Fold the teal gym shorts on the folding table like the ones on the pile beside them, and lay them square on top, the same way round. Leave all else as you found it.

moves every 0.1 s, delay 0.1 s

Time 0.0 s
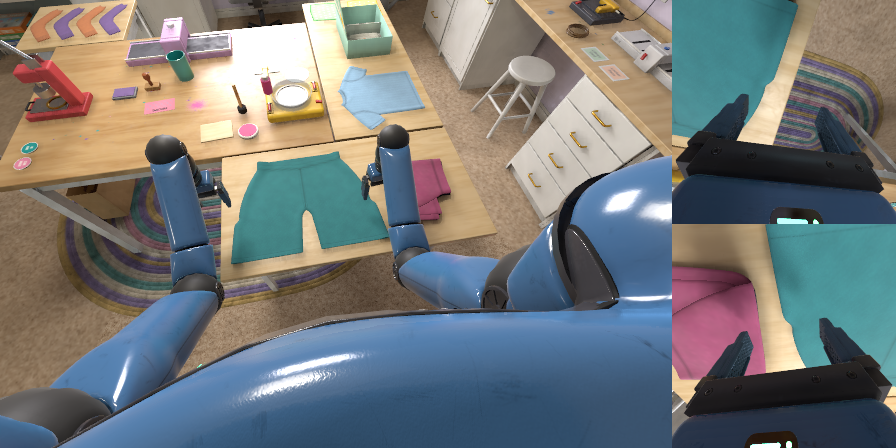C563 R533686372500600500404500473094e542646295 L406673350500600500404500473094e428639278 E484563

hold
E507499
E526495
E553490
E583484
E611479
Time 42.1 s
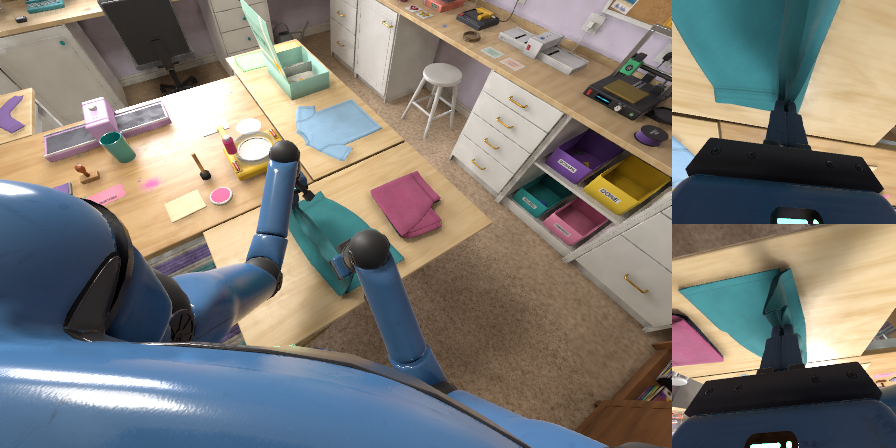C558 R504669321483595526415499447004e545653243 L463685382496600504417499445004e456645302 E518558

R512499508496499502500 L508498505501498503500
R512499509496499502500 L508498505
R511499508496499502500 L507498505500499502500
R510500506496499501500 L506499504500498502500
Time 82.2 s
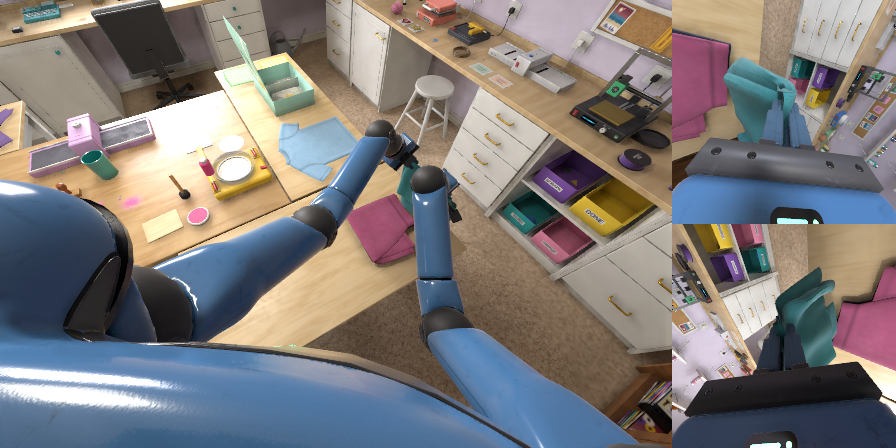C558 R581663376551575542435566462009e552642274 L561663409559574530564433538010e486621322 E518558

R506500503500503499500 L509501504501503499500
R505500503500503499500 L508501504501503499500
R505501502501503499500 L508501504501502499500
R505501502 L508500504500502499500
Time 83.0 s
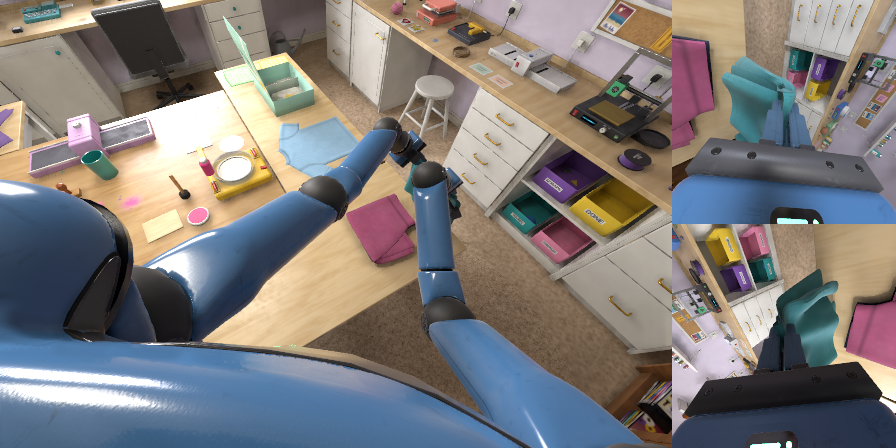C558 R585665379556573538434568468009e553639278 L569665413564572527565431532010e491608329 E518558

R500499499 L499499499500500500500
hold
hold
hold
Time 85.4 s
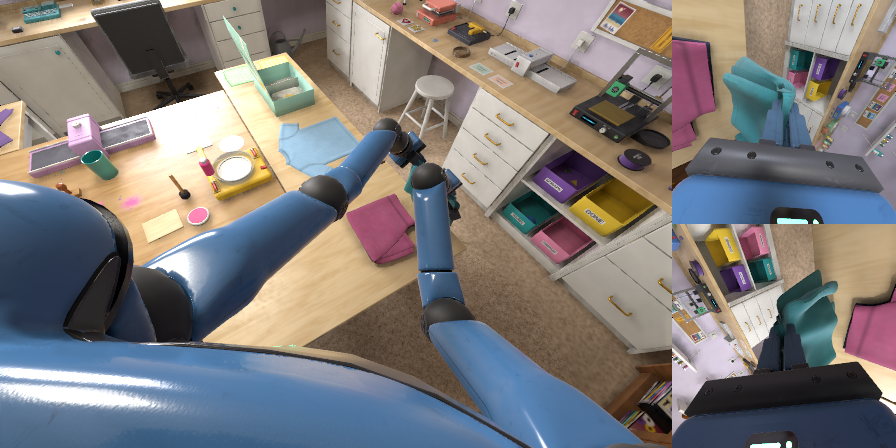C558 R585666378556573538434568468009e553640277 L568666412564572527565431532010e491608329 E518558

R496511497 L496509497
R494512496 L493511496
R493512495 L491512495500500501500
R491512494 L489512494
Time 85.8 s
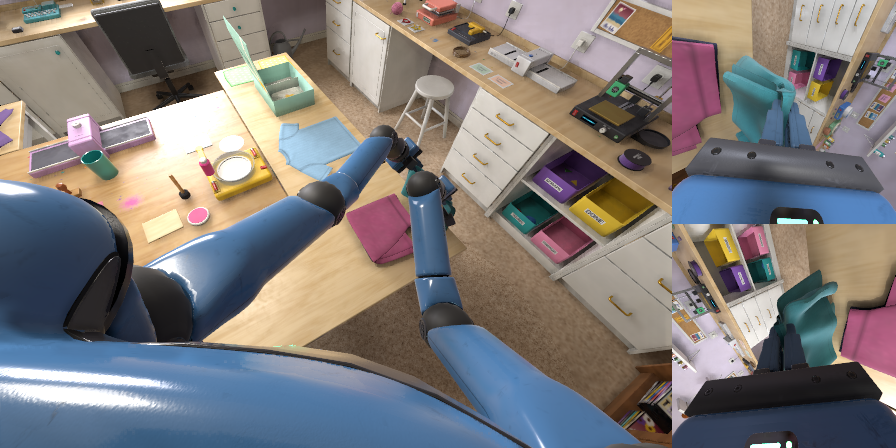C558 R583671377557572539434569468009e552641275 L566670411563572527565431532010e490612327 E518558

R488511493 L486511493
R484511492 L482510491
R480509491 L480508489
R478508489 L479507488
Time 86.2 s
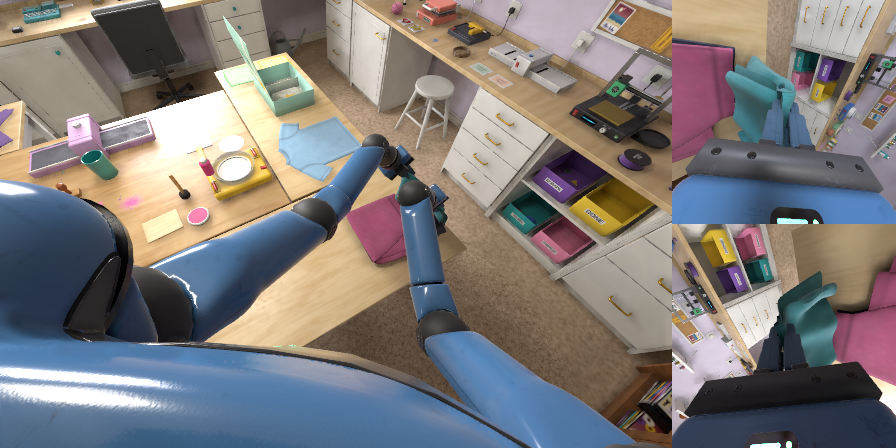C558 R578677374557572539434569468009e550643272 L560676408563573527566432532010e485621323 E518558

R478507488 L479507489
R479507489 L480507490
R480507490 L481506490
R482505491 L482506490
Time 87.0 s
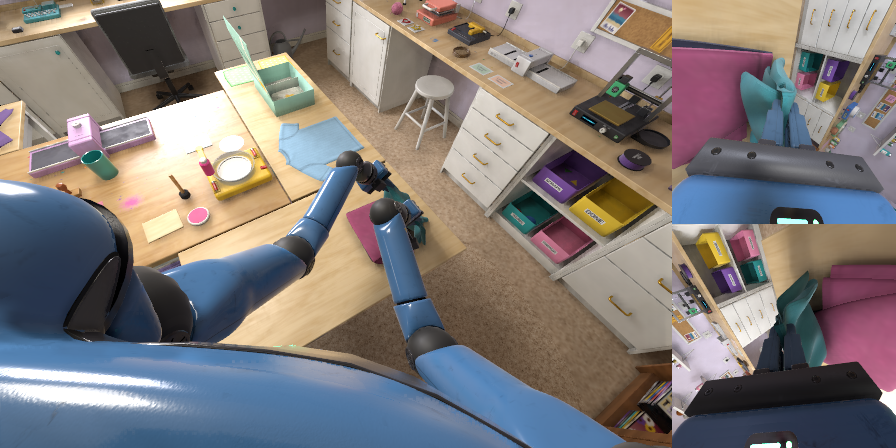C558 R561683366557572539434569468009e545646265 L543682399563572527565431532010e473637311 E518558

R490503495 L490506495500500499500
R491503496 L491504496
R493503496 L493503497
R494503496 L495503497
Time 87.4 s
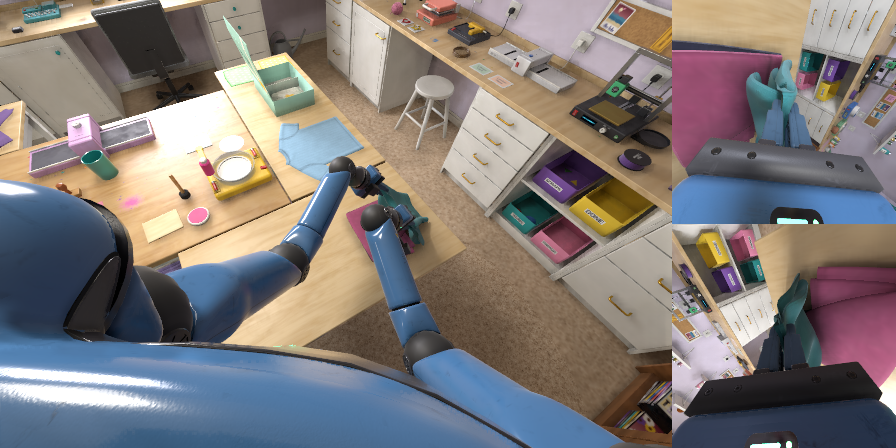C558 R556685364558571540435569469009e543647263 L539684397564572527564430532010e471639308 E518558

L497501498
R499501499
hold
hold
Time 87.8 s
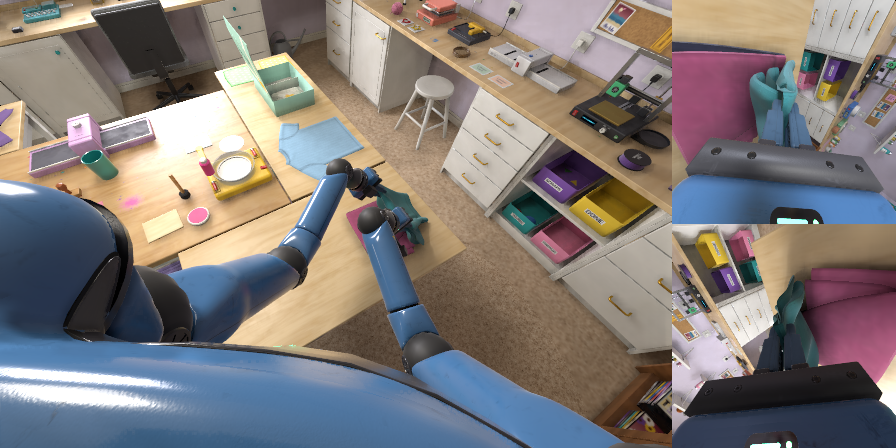C558 R554686363558572540435569469009e543647263 L538685397564572527565430532010e470640307 E518558

hold
hold
R500499499500500499500 L500499500501500500500
hold
R499501499 L499501499
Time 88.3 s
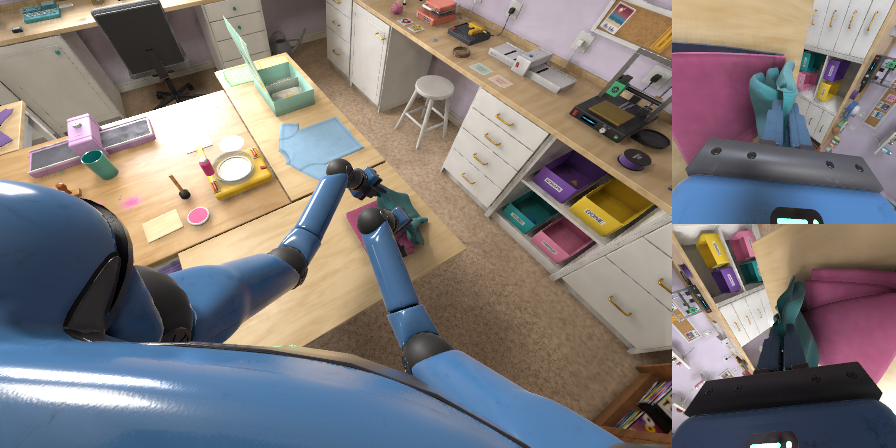C558 R554686363558571540436570469009e543647263 L538685397564572528565430531010e470640307 E518558

R497502499 L497503498
R494504498 L495504497
R493506498 L493505497
R492507496 L492507497500500499500
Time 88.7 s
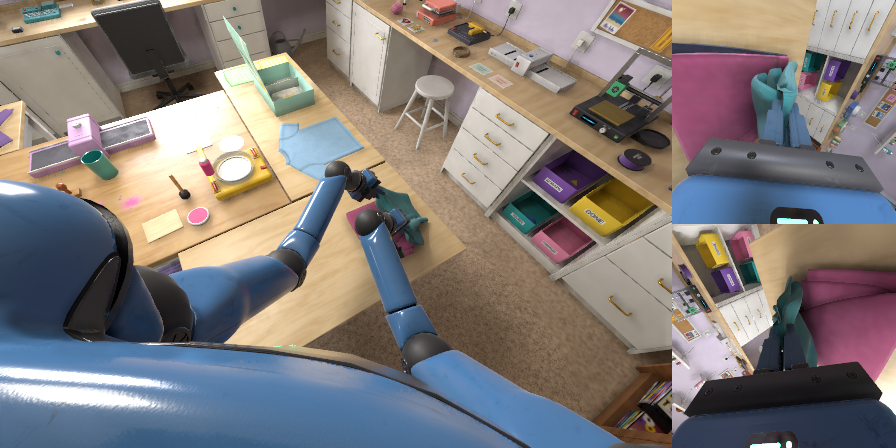C558 R553687362558571540436570469009e542647263 L536687396564572528565430531010e469641306 E518558

R490508495501499499500 L491509496
R489511493 L489511494501500499500
R488513492500500499500 L488512493
R486514492500500499500 L487514492501500499500
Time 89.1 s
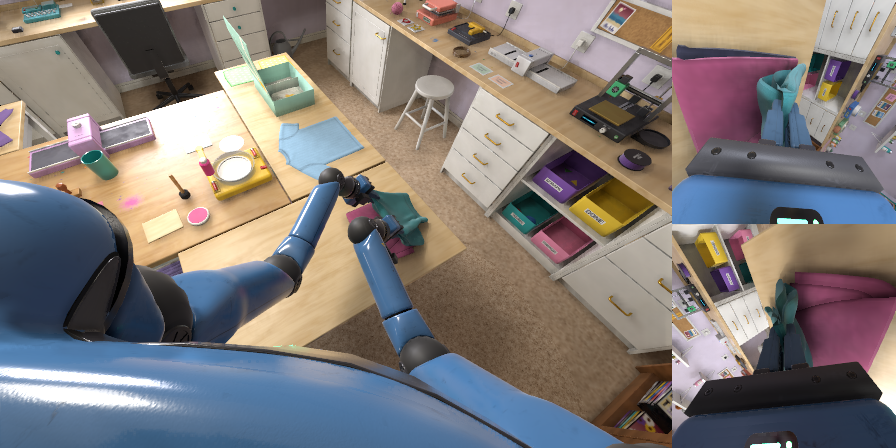C558 R548692360559570540437571469009e541648261 L532692394565571528564429531010e467643303 E518558

R485515492501500498500 L486516492501500498500
R485516492501500497500 L486517493502500497500
R486516492501500497500 L486518493502500497500
R488516493501500498500 L487516494501500497500
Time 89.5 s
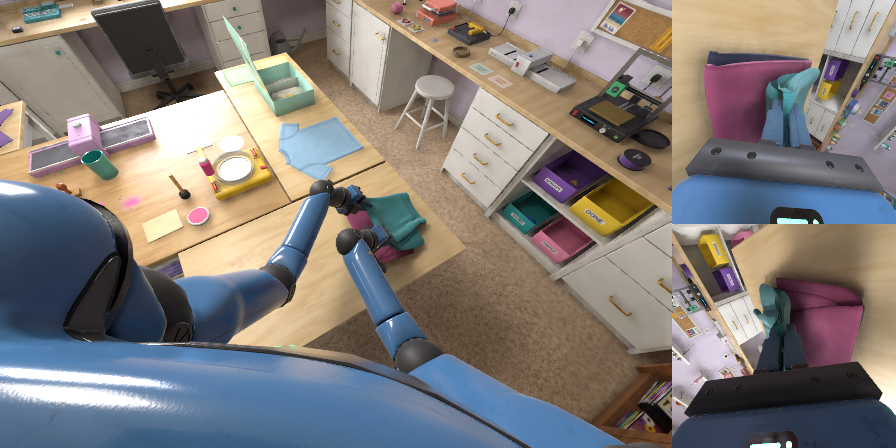C558 R542699356561567541440574470009e539648260 L526699391567568530561426529010e463646298 E518558

R490514495501500498500 L490514496501500498500
R491512496501500499500 L492512498501500499500
R494510496501500499500 L494510497
R495508497 L495507497501500499500
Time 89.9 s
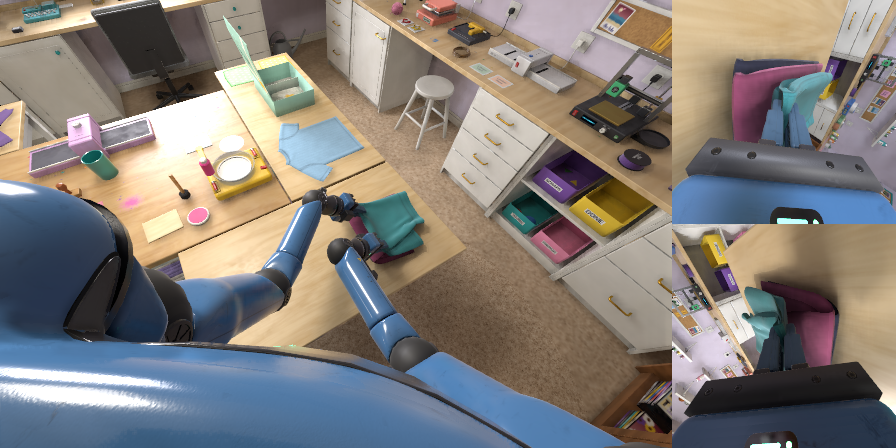C558 R538705354563565542441576471009e536647261 L522705389569565530559424528010e461647296 E518558

R496505498 L496506498
R497504499500500499500 L496505498500500499500
R497503499 L497504498
R497502498
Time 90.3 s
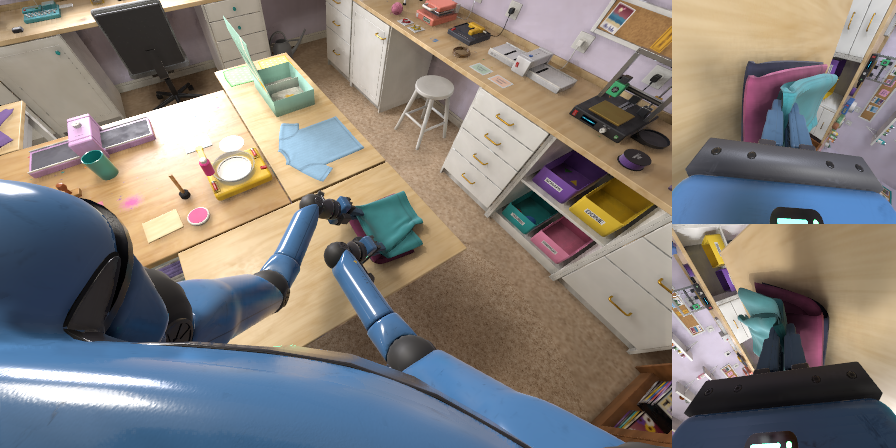C558 R536708354564564542443577471009e535646261 L520708388570564531558423527010e460648296 E518558

hold
R500500499 L500500500
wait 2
R499500500501499500500 L499499499
R498500500501499499500 L498499499501499499500
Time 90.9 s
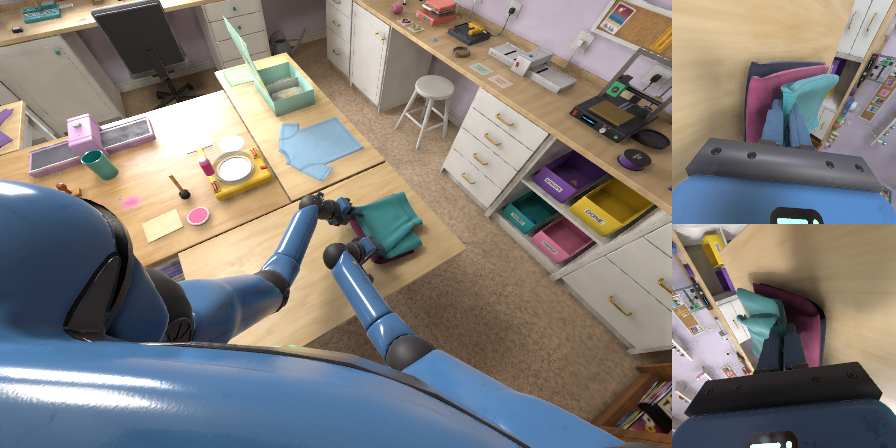C558 R536708353564564542443577471009e535646261 L520708388570564530558423528010e460647296 E518558

R497499499 L496500499
R497499499 L495500499500499499500
R496501499501499499500 L494499498500499499500
R496501500501498499500 L494499497501498498500
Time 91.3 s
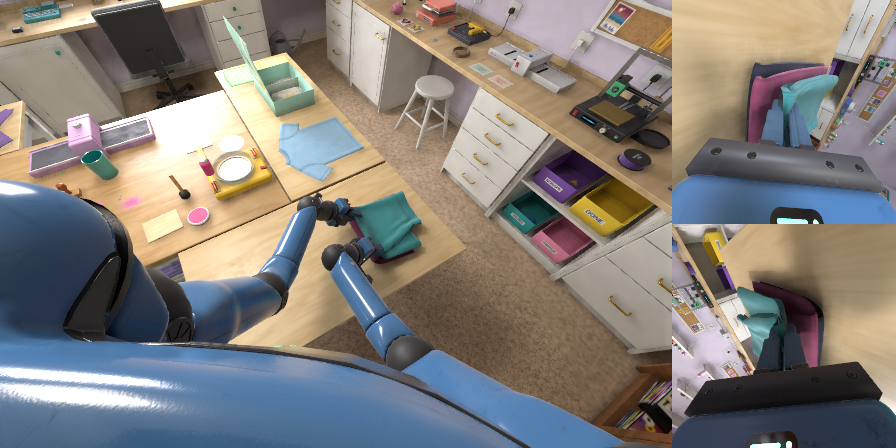C558 R535708353564563543443577471009e534646261 L518708388571563532557422528010e459648295 E518558

R496500500501499499500 L494500498
R496499500501499499500 L494500498500499499500
R497499500 L495500499
L497500499
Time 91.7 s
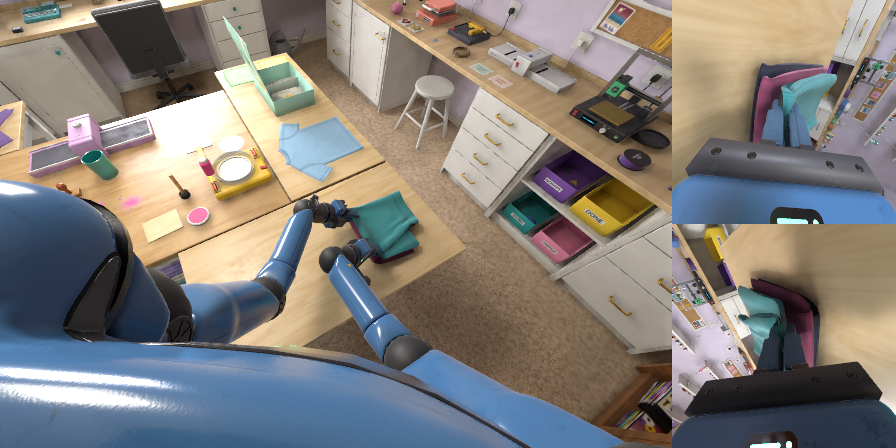C558 R533709353565561546445579472009e533646261 L516708387571561534554421528010e458649292 E518558

R499500500
hold
hold
hold
R500499500500500500514 L499499500501499500514
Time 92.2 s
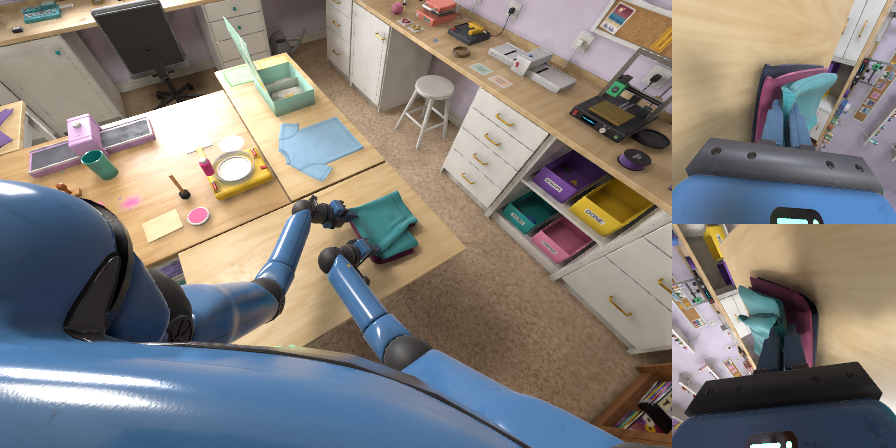C558 R533709353564561546445579471009e533646261 L515708386571561534554421529010e457649292 E518558

R500499500500500500507 L499499500501499500506
L500500500500500500500
hold
hold
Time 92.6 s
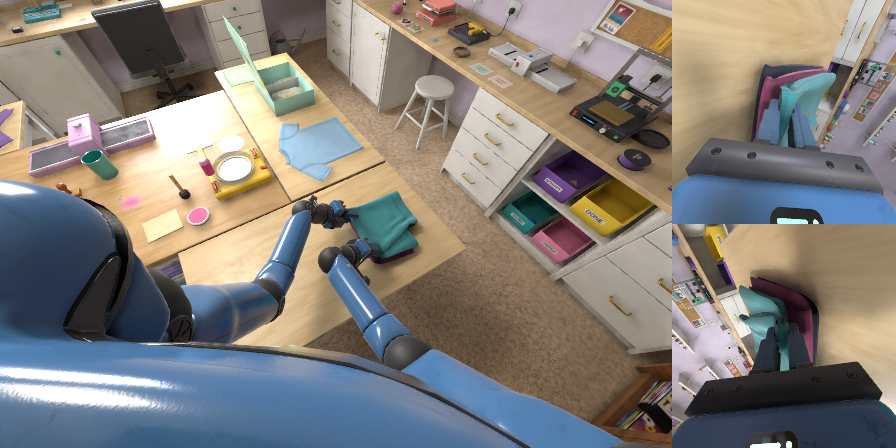C558 R533709353564561546445579471016e533646261 L515708387571561534554421528017e457650291 E518558

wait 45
R500499500500500500508 L500499499500500500508
hold
R499499500500500500516 L500498500500500500516
R500499499 L500498500
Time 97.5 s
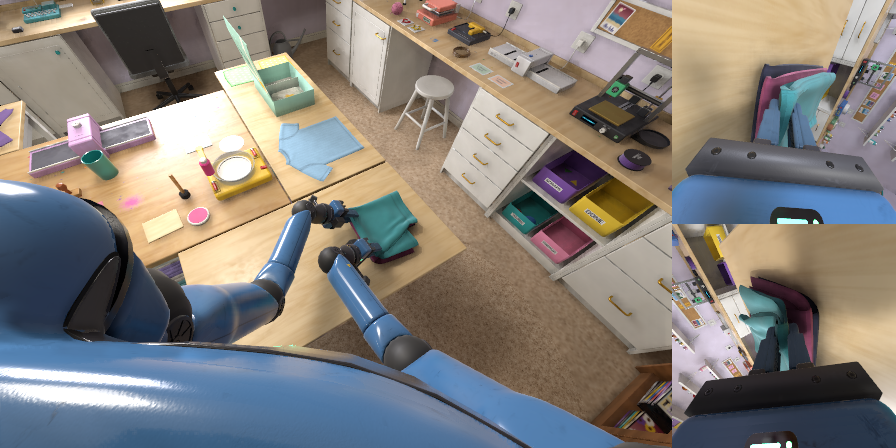C558 R533708353564561546445579471018e533646261 L515708386571561534554421528024e457650291 E518558

R500499499 L499499499
R499500498500500500500 L499498499
R497498497 L497497498
R495497496 L495496497
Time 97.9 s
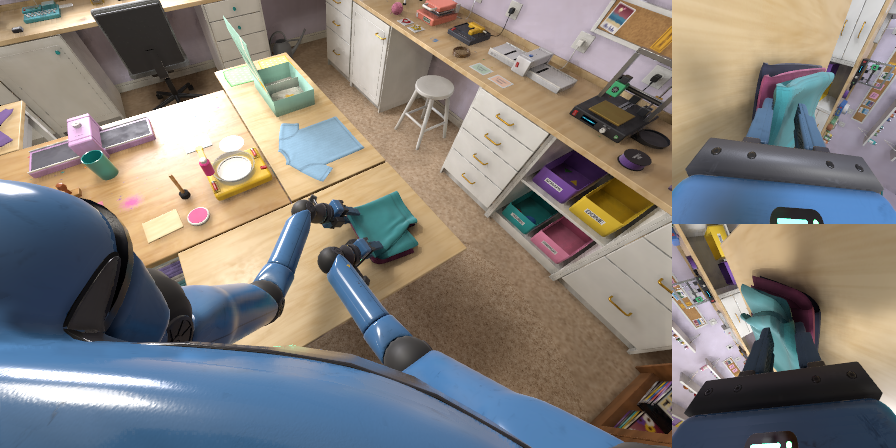C558 R532708353565561546446579472032e533646261 L514707386571561534554421529032e457650290 E518558

R493495496 L493495496
R491493495 L490494496
R488491495500500500504 L488493495500500499504
R486492494 L486491494
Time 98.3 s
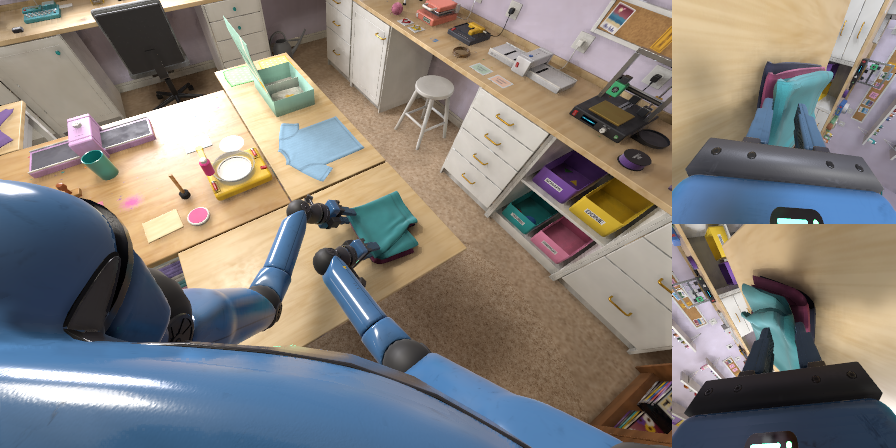C558 R529705351565561546446579472032e533647260 L511705384571561534554421528032e456651288 E518558

R484490493500500500512 L485488493500500500512
R482486491 L483485491
R483482491500500500508 L484482491500500500520
R485480492 L485480492
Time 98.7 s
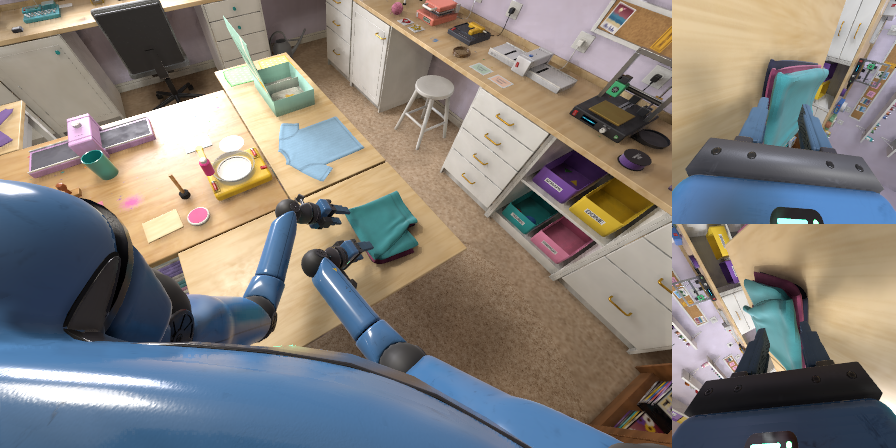C558 R521700347564561546446579471051e531647258 L504699381571561535554421529050e453652282 E518558

R489482494500500500508 L488479493500501500508
R494490497 L490480495
L494485497500500500500
L498493498
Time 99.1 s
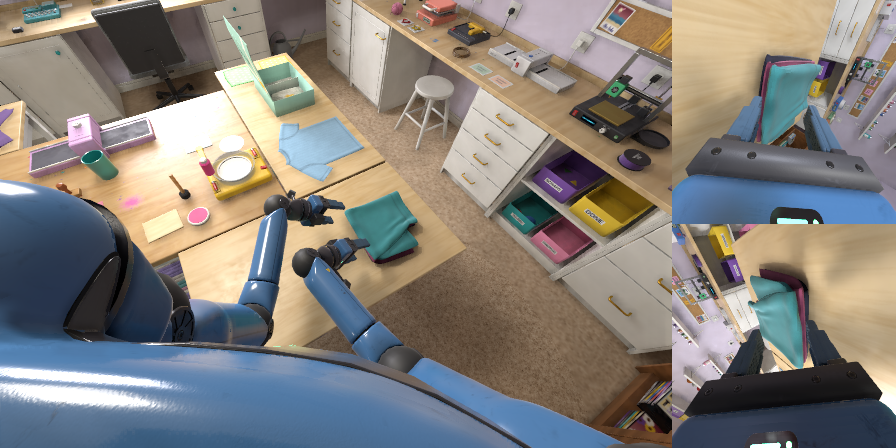C558 R517694345564561546446579471060e530647257 L498690378572561534554421528060e452653279 E518558

hold
L500500500
hold
R500498500500500500508 L500499500499500501508
R499496499499500502500 L499497500499500502500
R498495498498500503512 L498495500499500503512
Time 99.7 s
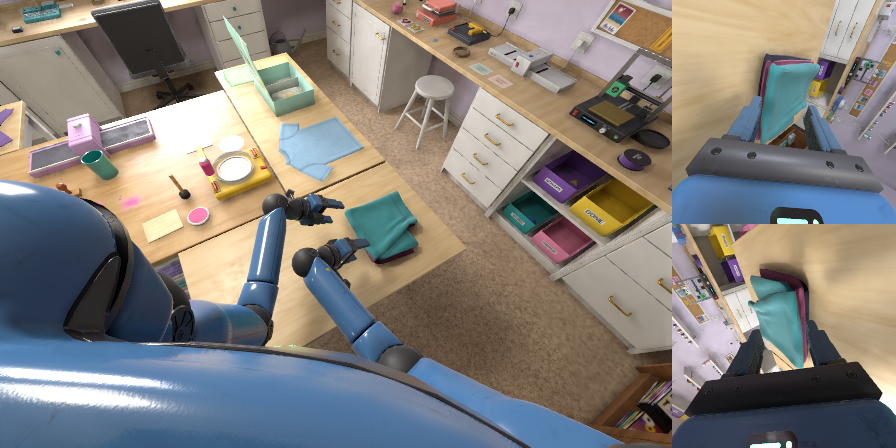C558 R517694345564561546446579471060e530647257 L498689378571562534554421529060e452653278 E518558

R498493498497500504500 L497494500497500504500
R497490498497500506516 L496493500496500506505
R496488497496500508500 L495491499496500508500
R495486495495500509505 L494489499496500509504
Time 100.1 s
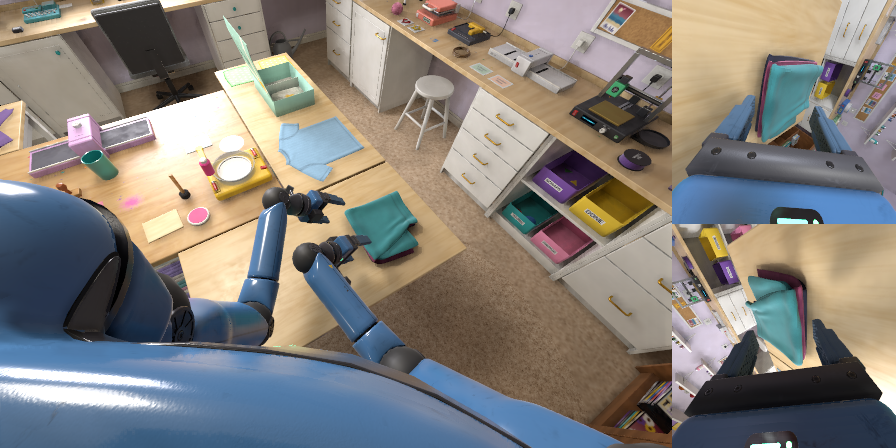C558 R516690345560567544440574468076e531647256 L497687378567567531559426532077e452653280 E518558

R494484494495501509500 L494488499495500509500
R494484494495501509504 L495488498494500509504
R494484495495500509500 L495487499495500509500
R495486496496500508504 L495489500496500508504
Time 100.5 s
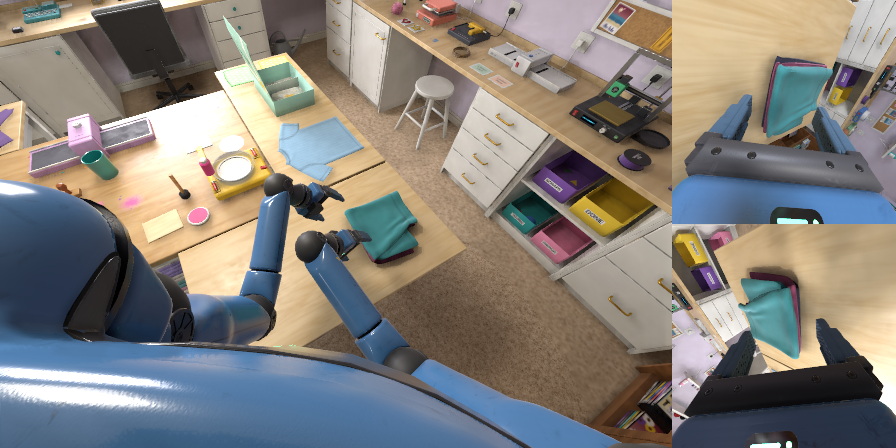C558 R514684342550578538431562464085e532648256 L494682377557578526569438537085e453652284 E518558

R496489498497500506500 L496491500496501507500
R497491498497500504505 L497493499497501505505
R498493497497500504500 L498495499498500504500
R499496498 L498497499
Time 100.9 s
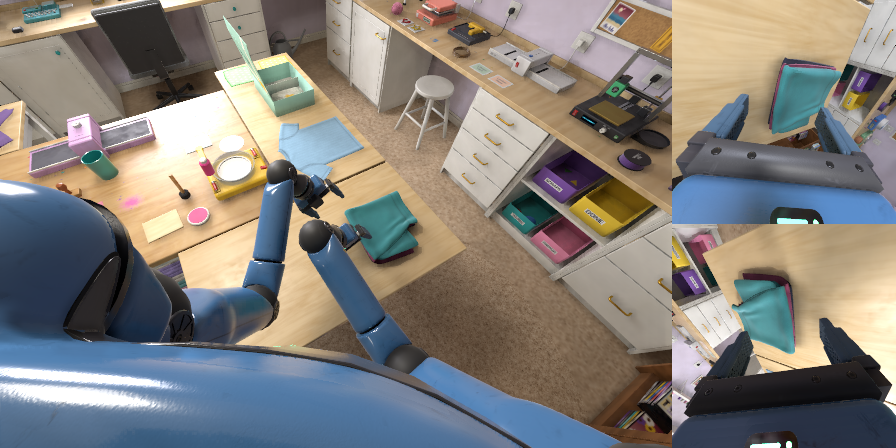C558 R512679341541585534425553460094e532647257 L492678377548585521575447540094e454651288 E518558

L499498500499500501500
R500500499500501500500
hold
hold
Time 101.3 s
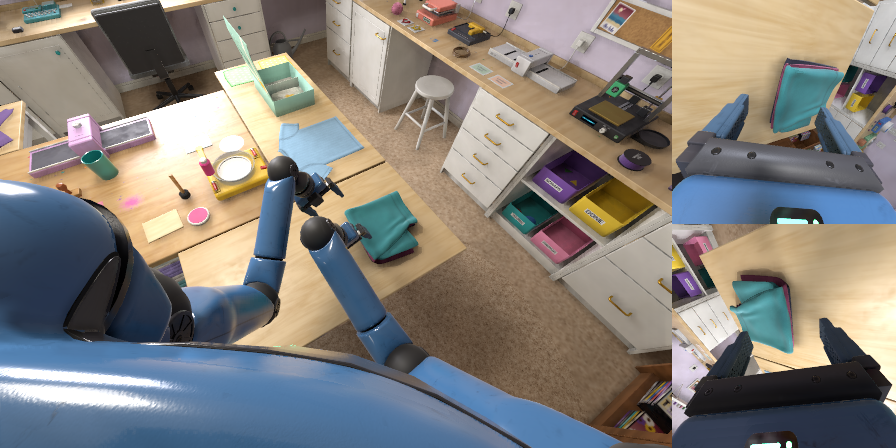C558 R511678340540586532424550460094e532647258 L492677377546586520576450541094e455650290 E518558

hold
hold
hold
hold
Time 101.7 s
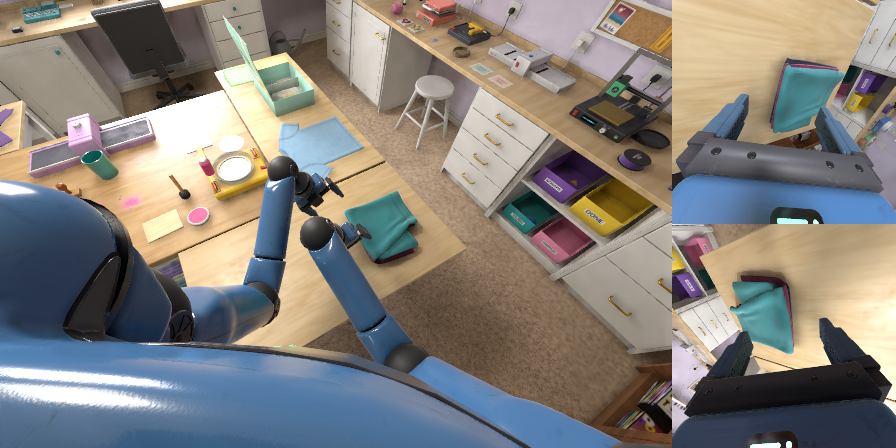C558 R511678340540586532423550460094e532647258 L492677377546586520576450541094e455650290 E518558

hold
hold
hold
hold
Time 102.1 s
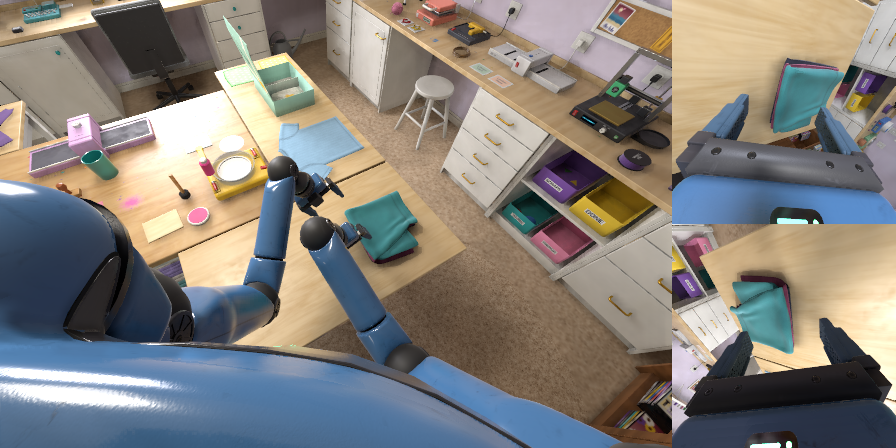C558 R511678340540586532423550460094e532647258 L492677377546586520576450541094e455650290 E518558

done
